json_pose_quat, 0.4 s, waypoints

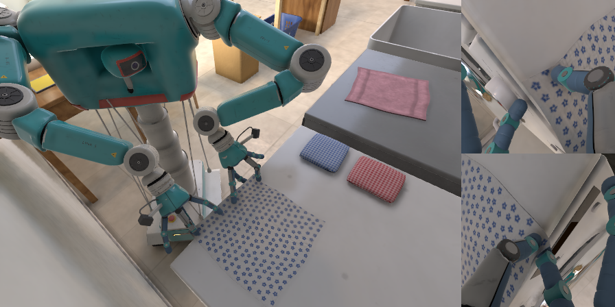R 523 191 11, 54 45 -71, -68 -26 -68, 0, tips 0 -4 124, 75 0 122, 0 4 127, -75 0 122. L 382 351 0, 41 50 -77, 36 69 63, 37, tips 0 25 123, 94 0 111, 0 -25 123, -95 0 110. Camera 768 296 572, -65 1 -76, 8 100 -6
{"right": {"position": [0.523, 0.191, 0.011], "rotation": [0.360, -0.785, 0.490, -0.117], "gripper": 0.000, "thumb": [0.000, -0.004, 0.124], "index": [0.075, 0.000, 0.122], "middle": [0.000, 0.004, 0.127], "ring": [-0.075, 0.000, 0.122]}, "left": {"position": [0.382, 0.351, 0.000], "rotation": [0.140, 0.246, 0.907, 0.311], "gripper": 0.037, "thumb": [0.000, 0.025, 0.123], "index": [0.094, 0.000, 0.111], "middle": [0.000, -0.025, 0.123], "ring": [-0.095, 0.000, 0.110]}}

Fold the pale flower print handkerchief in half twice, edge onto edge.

{"right": {"position": [0.523, 0.191, 0.010], "thumb": [0.000, 0.013, 0.114], "index": [0.076, 0.000, 0.121], "middle": [0.000, -0.022, 0.112], "ring": [-0.076, 0.000, 0.121]}, "left": {"position": [0.377, 0.346, -0.008], "index": [0.096, 0.000, 0.108], "middle": [0.000, -0.026, 0.123], "ring": [-0.097, 0.000, 0.108]}}
